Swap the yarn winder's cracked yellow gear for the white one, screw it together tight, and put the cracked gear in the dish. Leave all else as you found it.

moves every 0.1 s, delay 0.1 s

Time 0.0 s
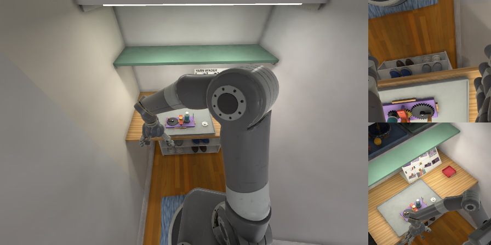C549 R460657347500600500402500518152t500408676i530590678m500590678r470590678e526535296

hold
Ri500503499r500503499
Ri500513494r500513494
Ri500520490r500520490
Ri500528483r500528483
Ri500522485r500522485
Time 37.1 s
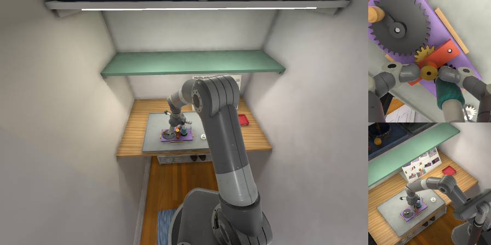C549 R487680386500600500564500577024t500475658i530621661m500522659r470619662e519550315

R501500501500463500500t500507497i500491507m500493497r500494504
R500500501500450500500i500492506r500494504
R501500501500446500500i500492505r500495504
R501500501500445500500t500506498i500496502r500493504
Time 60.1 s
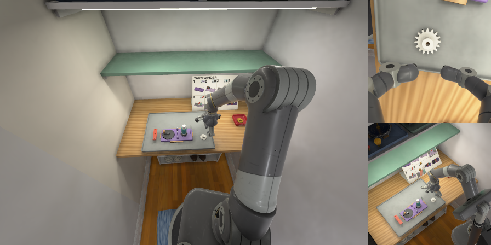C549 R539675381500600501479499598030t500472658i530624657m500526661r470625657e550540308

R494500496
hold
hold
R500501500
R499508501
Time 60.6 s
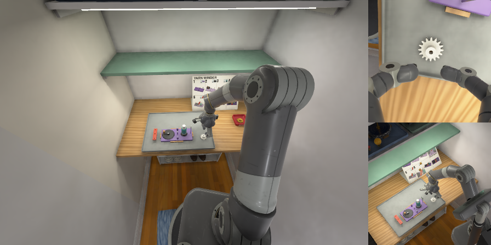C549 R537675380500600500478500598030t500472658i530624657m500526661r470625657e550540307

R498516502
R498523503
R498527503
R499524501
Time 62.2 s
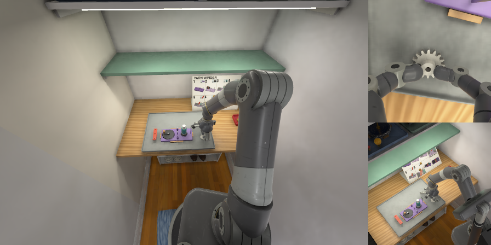C549 R536689381500600500478500598014t500478658i530624658m500516660r470624658e549547316

R500492500t500507497i500492506m500490495r500492506
R500482499i500492506r500492506
R500470499i500492506r500492506
R499461500500501500500i500492505r500492505
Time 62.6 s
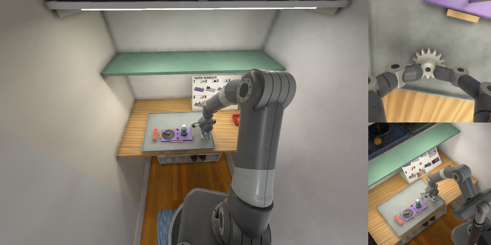C549 R536685381500600500478500598014t500478658i530615665m500515660r470614665e549545314

R496456501500503500500i500492505r500492505
R490455501500505500500r500492505
R480458502499509500500i500493504r500492505
R471464503499513500500
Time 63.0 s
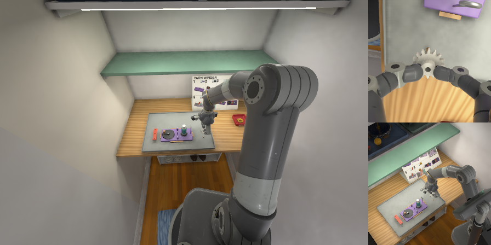C549 R533664381500600501484499599014t500479658i530605672m500515660r470604672e546536302

R465474503499516500500
R461484503499518500500i500497501
R460492504500518500500
R459496505500517500500i500497501
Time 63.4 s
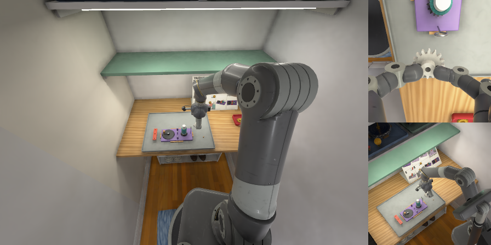C549 R519655382500600500506500600014t500479658i530600674m500515660r470599675e541535300

R459498505500517500500i500496502
R459500505500518500500
R460502504500518501500
R462506503500517501500
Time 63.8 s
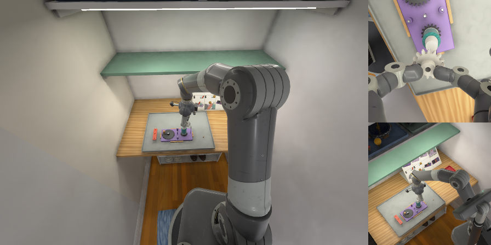C549 R501654384500600500533500595014t500479658i530596676m500515660r470599675e533538304

R469518503501514500500
R477529503501510500500
R488535501
R497534500
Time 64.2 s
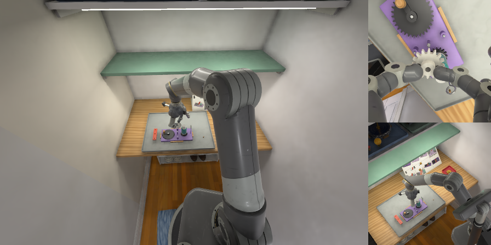C549 R487661386500600500552500585014t500479658i530595677m500515660r470599675e525543309

R501527500501500501500
R501518500
R501509500
hold
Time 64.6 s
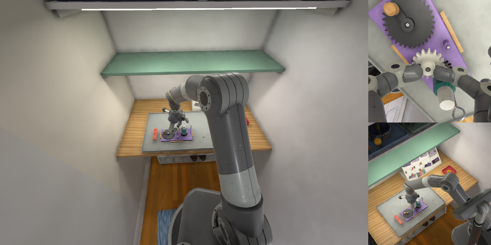C549 R487673386500600500553500585014t500479658i530595677m500515660r470599675e523547314

hold
hold
R501500500
R502501500500498500500
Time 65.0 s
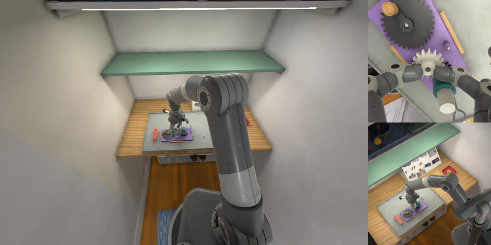C549 R487674386500600500553500585014t500479658i530595677m500515660r470599675e523547314

R502503500
R501505500
R500505500500499500500
R500505500
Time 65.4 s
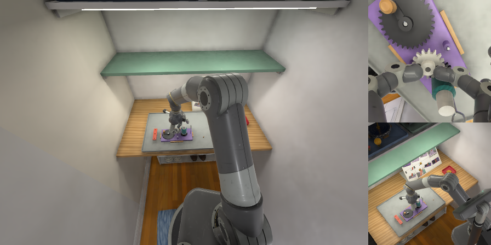C549 R487675386500600500552500586014t500479658i530595677m500515660r470599675e523548314

R500505499
R500505499
R500505500
R500505500
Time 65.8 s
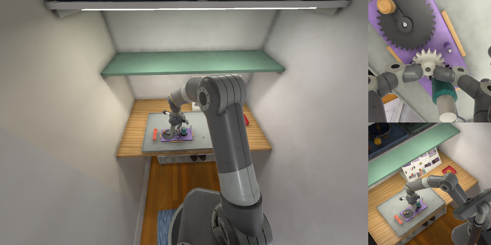C549 R487678386500600500551500586014t500479658i530595677m500515660r470599675e523549315

R500504500
R500504500
R500505500
R500505500
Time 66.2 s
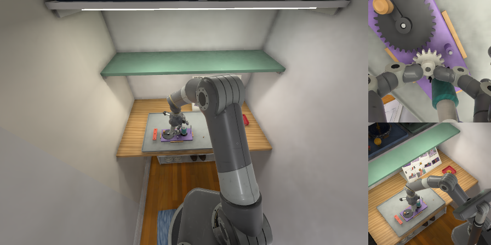C549 R487680386500600500551500586013t500479658i530595677m500515660r470599675e523550316

R500505499e503503504
R500505499
R500506500
R500506500
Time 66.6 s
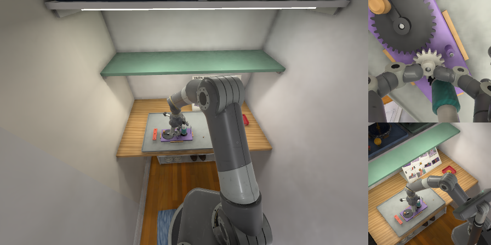C549 R487682386500600500551500586013t500479658i530595677m500515660r470599675e523551318

R500505500
R500504499
R499505500
R500505500
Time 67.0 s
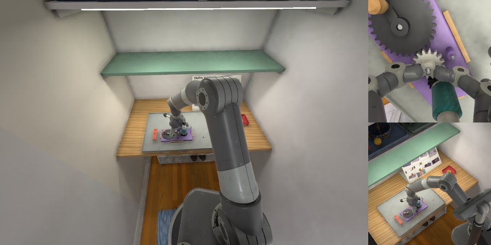C549 R487684386500600500551500586013t500479658i530595677m500516660r470599675e523552319

R500504500
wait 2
Rt500505497m500492496
Rt500502499m500497499
Rt500499500m500501500
Rt500498500m500502500
Rt500496500m500504500
Rt500495500m500505500
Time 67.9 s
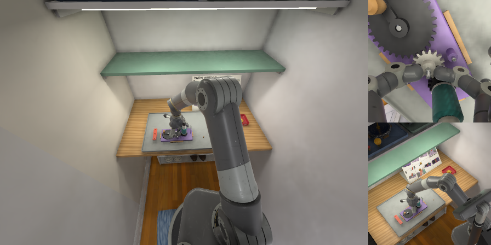C549 R487685386500600500551500586014t500478658i530595677m500516660r470599675e523552319

R500500500t500495500i500515492m500507500r500512492
Rt500497500i500522487r500515491
Ri500522486m500504500r500516490
Ri500514490r500514489
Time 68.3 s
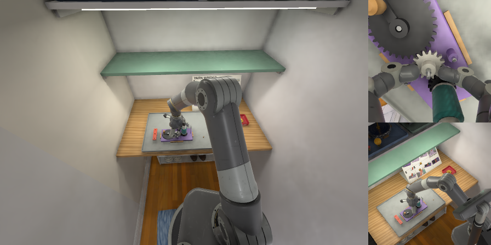C549 R487686386500600500551500586026t500474658i530607671m500523660r470608670e523552319

Ri500510492r500508493
hold
R500498500i500504496r500507494
R500492500i500502498
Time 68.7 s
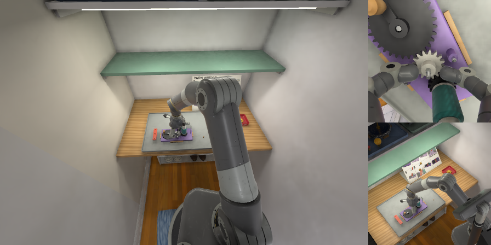C549 R487686386500600500551500586029t500473658i530622659m500525660r470617664e523552319

R499483499t500497500m500504500
R495473498499498500500t500489502m500512503r500505496
R487469498499495500500t500486509m500520516
R474479499500489500500t500476517m500524517
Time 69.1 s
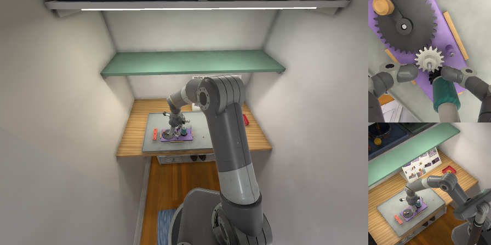C549 R486679386499600500550500587035t500470658i530624657m500528661r470623659e523549316

R463492499500485500500t500471515m500527512
R457500499500483499500t500472509m500523504
R457501499500483500500
R458501498500483500500
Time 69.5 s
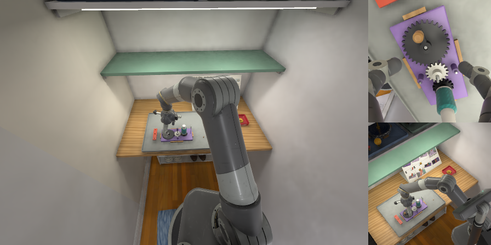C549 R472673385500600500531500595096t500440676i530624657m500560678r470625657e518551316

R458500498500483500500t500497499
R459500498500483500500
R464500498500485500500
R473502498500490501500
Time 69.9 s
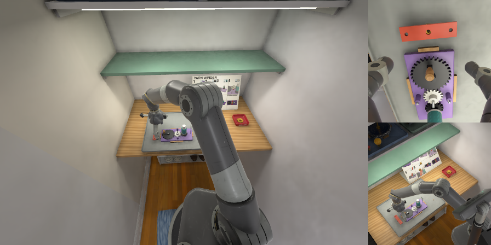C549 R451673384500600499502501600113t500431676i530624657m500567678r470625657e508559319

R484503499501494501500
R493503500
hold
R501500500500500500500
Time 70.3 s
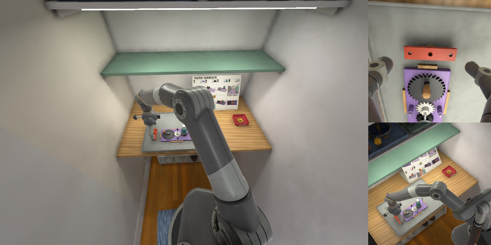C549 R445674384500600500494500600114t500430676i530624657m500567678r470625657e506561320

hold
R500501500
R500506501
R500512501
R499518501
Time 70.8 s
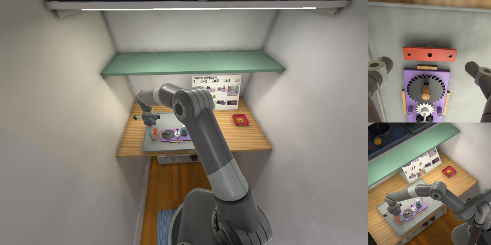C549 R445675384500600500494500600114t500430676i530624657m500567678r470625657e506562320

R499521501
R500518501
R500513500t500506500m500496500
R500507499t500507500m500488500
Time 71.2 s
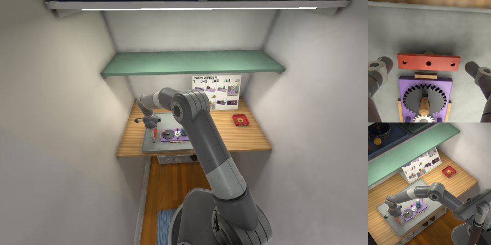C549 R445684385500600500494500600114t500430676i530624657m500567678r470625657e504566323

R500504499t500510500
Rt500502500m500498500r500499501
Rt500505500i500496504m500495500r500496503
Rt500508500i500493506m500488500r500493506
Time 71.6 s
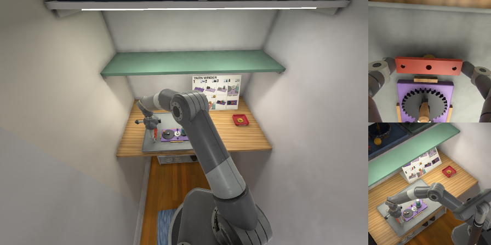C549 R445686384500600500494500600099t500436676i530624657m500559678r470625657e504567323

Rt500510500i500493506m500486500r500493506
Rt500513500i500492506m500484500r500492506
Ri500492506r500492506
Ri500492506r500492506
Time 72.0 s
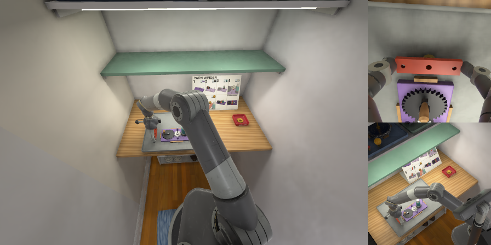C549 R445686384500600500494500600097t500438676i530617663m500558678r470617664e504567323

Ri500492505m500484499r500492505
R501499500i500492505r500492505
R501493501i500493504r500493504
R501484501i500493504r500493504
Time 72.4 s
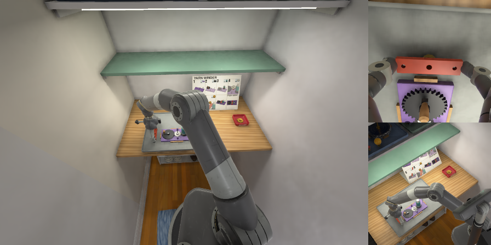C549 R445685384500600500494500600097t500438676i530606671m500558678r470606671e504566323

R505473501
R511466500i500495502r500495502
R524468500
R536475500i500496501r500497501
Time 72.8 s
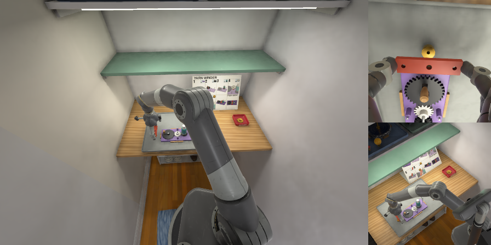C549 R447675385500600500494500600097t500438676i530600674m500558678r470600674e507561320

R544486502i500496502r500496502
R549494503
R551498502
R550499501499501500500e528488496
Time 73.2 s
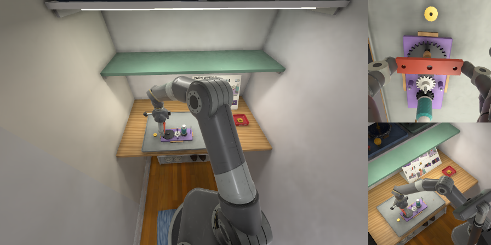C549 R468668386500600501494499600097t500439676i530595676m500559678r470595676e521550316

R544503500
R536508500
R521511500500500499500
R509512501
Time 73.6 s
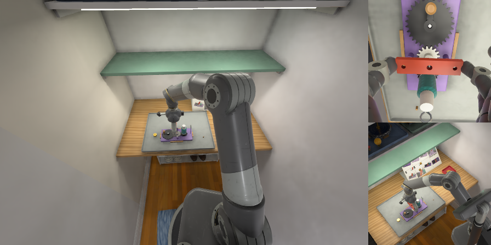C549 R486670386499600500495500600097t500439676i530595677m500559678r470594677e529547315

R502508501
hold
hold
hold
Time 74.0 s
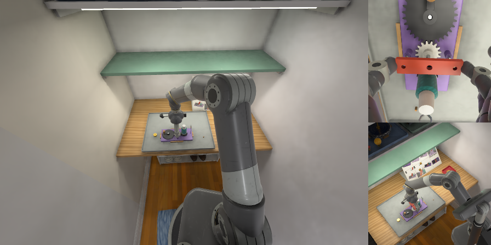C549 R487673386500600500495500600097t500439676i530595677m500559678r470594677e528548316

hold
R501501499
R501503498
R501504499
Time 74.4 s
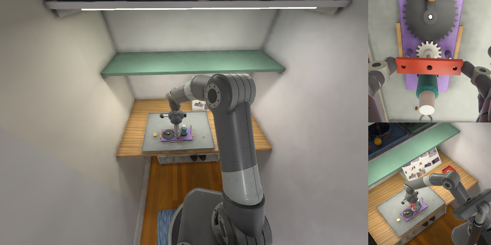C549 R487673386500600500495500600097t500439676i530595677m500559678r470594677e528548316

R500505499
R500506499
R500505499
R501505500
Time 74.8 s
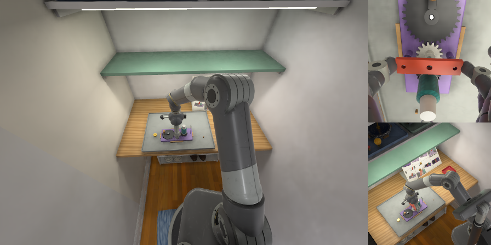C549 R487676385500600500495500600097t500439676i530595677m500559678r470594677e528549317

R501504500
R500504500
R500505500
R500505500
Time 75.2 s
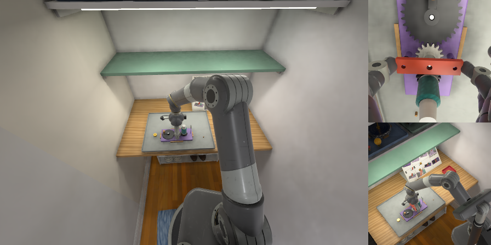C549 R487678386500600500495500600097t500439676i530595677m500559678r470594677e528549318

R500504500
R500504500
R500504500
R500505500
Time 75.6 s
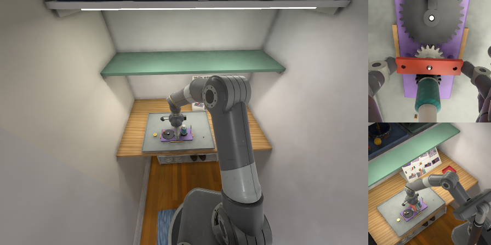C549 R487680386500600500495500600097t500439676i530595677m500559678r470594677e528550319

R500504500
hold
hold
R501500499t500508500m500487500
Rt500503500m500496500
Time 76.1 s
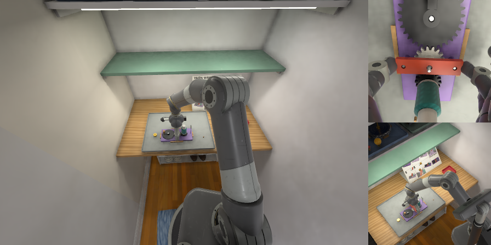C549 R487681386500600500495500600097t500439676i530595677m500559678r470594677e527551319

R500500500t500499500m500501500
Rt500498500m500502500
Rt500497500m500503500
Rt500496501m500504500
Rt500488501i500515492m500512500r500515492
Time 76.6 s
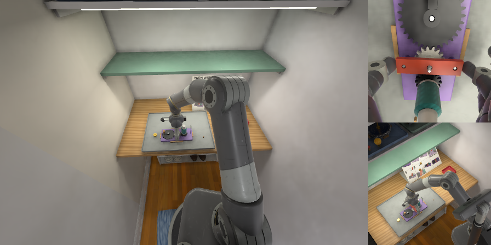C549 R487682386500600500495500600104t500435676i530595677m500562678r470594677e527551319

Rt500488500i500519489r500522487
Rt500492500i500519489m500507500r500523486
Rt500497499i500516489r500516489
R500499500t500500499i500512491r500510492
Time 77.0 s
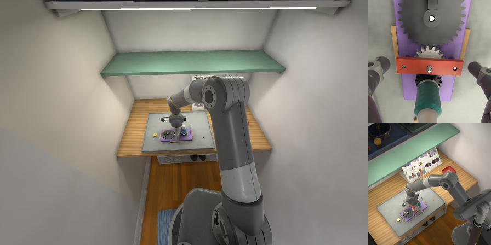C549 R487682386500600500495500600124t500425676i530616664m500572678r470619662e527551319

R500492500i500508493
R498484500m500496500r500503497
R486479500500501500500t500509500m500488500
R470480499500503500500t500512500m500488500
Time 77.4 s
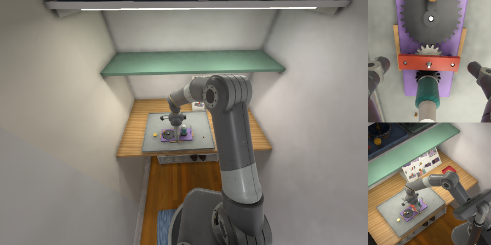C549 R486677386500600500496500600121t500426676i530622659m500570678r470621660e527550318

R455488498500504500500m500488500
R447496497500504500500t500507500m500488500
R445501498500504500500t500505500m500488500
R446502499500504500500t500506500m500488497
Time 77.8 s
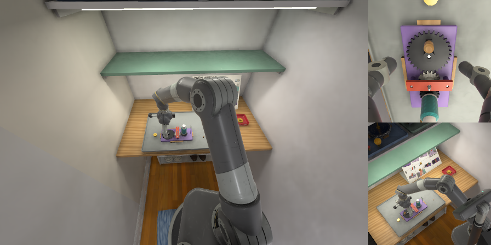C549 R466672385500600500501500600095t500437676i530622660m500555678r470621660e519552317

R451504498500504500500t500508500m500488491
R458507498500503500500t500510500m500487485
R474512499500502501500t500510500m500488485
R489514500t500509498m500489491
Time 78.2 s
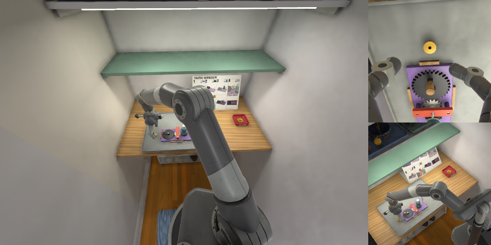C549 R446675384501600499507500600069t500445676i530622660m500537666r470621660e506560319

Rt500512490m500497496
R501502500t500512486m500497499
Rt500512484m500497499
R500500500t500510490
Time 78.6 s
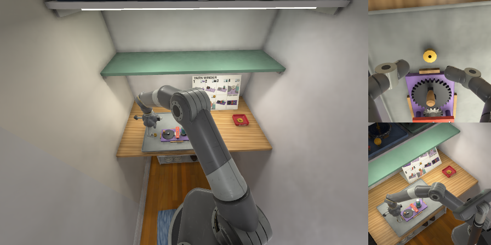C549 R444678384500600500507500600048t500460666i530622660m500531660r470621660e504563321

Rt500508495m500497500
Rt500501503
Rt500496505i500501499m500495499r500502498
Rt500497501i500503497m500500501r500504496
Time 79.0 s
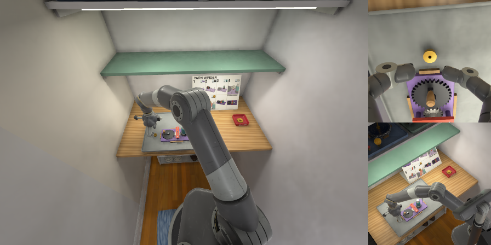C549 R444678384500600500507500600037t500467659i530622660m500528660r470621660e504563320

Rt500501497m500501500r500504496
Rt500503497
Rm500501500
R501502500t500502499m500499499
R501508501500499500500t500504498i500502498m500495498r500503498
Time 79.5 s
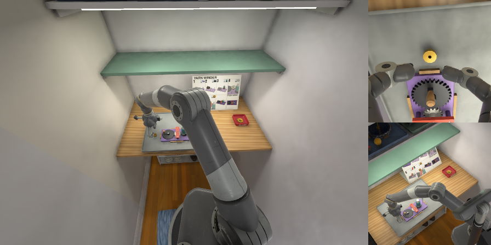C549 R444678384500600500507500600037t500467658i530621660m500528660r470620661e504563320

R501516501500498500500t500501500i500503497m500499500r500504496
R501524502500498500500t500502500i500505496m500501501r500505496
R501527502500498500500r500503497
R500522501
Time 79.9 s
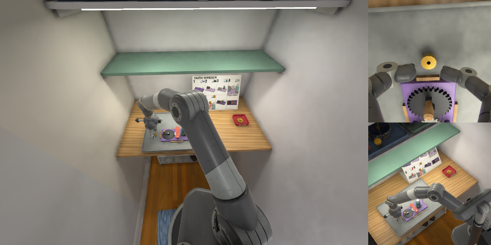C549 R445688385500600499504501600034t500469658i530624658m500527660r470624657e503568323

R500515499t500505500i500501499m500495500
R500507499t500506500m500495500
R501503499m500495500
Rt500504500m500496500
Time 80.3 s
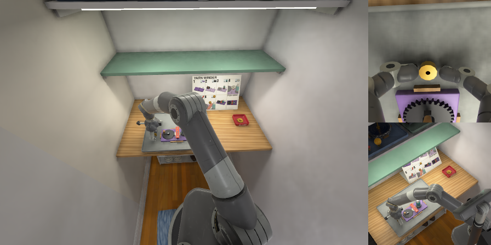C549 R445692385500600500504500600026t500473658i530625657m500523660r470625657e502570324

Rt500499499i500499501m500498499r500499501
Rt500500499i500496504m500496498r500495504
Rt500503498i500493506m500493496r500493506
Rt500504498i500492507m500493496r500492506
